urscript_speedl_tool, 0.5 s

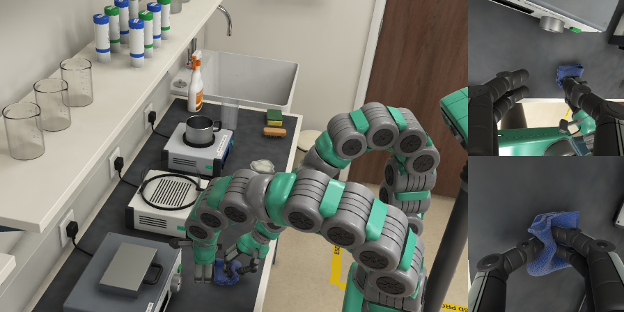R 79 1144 1183, -44 90 -2, -90 -44 -4, 4, tips 0 -9 142, 12 12 145, -12 12 145. L -7 998 1048, 0 94 34, -1 -34 94, 41, tips 0 30 145, 12 -29 147, -12 -29 146. Camera 1170, 4 53 84, 100 -7 0

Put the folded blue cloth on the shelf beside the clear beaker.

speedl(in_tool([-0.002, 0.038, -0.076, 0.00, 0.00, 0.00]), a=5) # right
rq_move(255) # right
set_thumb([0.000, 0.000, 0.000]) # right
set_index([0.000, 0.000, 0.000]) # right
set_middle([0.000, 0.000, 0.000]) # right
speedl(in_tool([0.000, 0.000, 0.000, 0.00, 0.00, 0.00]), a=5) # left
rq_move(171) # left
set_thumb([0.000, 0.000, 0.000]) # left
set_index([0.000, 0.000, 0.000]) # left
set_middle([0.000, 0.000, 0.000]) # left
